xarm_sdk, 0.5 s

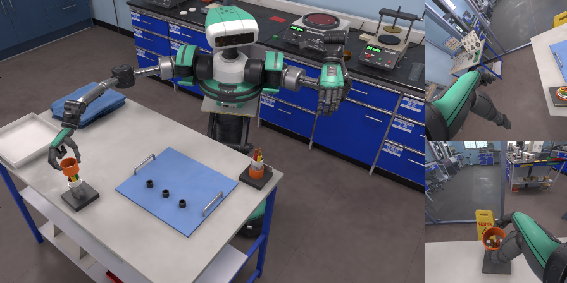R 695 -515 1014, 43 45 -78, 71 -70 -1, 54, tips 14 12 124, 24 80 125, 6 81 125, -10 43 56, -22 42 51. L 460 380 1245, 0 0 -100, -100 0 0, 96, tips 15 12 123, 21 -106 124, 4 -106 125, -13 -107 122, -28 -104 102. Base. Camera 1548 201 1932, -75 -14 -64, -19 98 0
right.set_servo_cartesian([695.2, -514.9, 1014.3, -179.6, -38.5, 45.1])
right.set_gripper_position(474)
right.move_thumb(14.3, 12.1, 124.2)
right.move_index(23.9, 80.2, 125.2)
right.move_middle(6.4, 81.0, 125.1)
right.move_ring(-10.3, 43.0, 56.0)
right.move_little(-21.9, 41.8, 50.7)
left.set_servo_cartesian([459.6, 380.0, 1245.1, -179.9, -0.1, -90.0])
left.set_gripper_position(850)
left.move_thumb(15.0, 12.0, 123.1)
left.move_index(21.1, -105.7, 124.2)
left.move_middle(4.0, -106.2, 125.3)
left.move_ring(-12.6, -106.9, 121.5)
left.move_little(-28.1, -104.4, 102.2)
base.move(0.0, 0.0, 0.0)

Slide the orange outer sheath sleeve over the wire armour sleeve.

right.set_servo_cartesian([695.9, -515.2, 950.3, -179.4, -38.9, 44.9])
right.set_gripper_position(346)
right.move_thumb(15.2, 30.1, 122.1)
right.move_index(22.9, 71.1, 124.4)
right.move_middle(6.3, 71.7, 123.3)
right.move_ring(-10.7, 42.5, 55.6)
right.move_little(-21.5, 41.8, 50.6)
left.set_servo_cartesian([459.9, 379.7, 1245.1, -179.9, -0.1, -90.0])
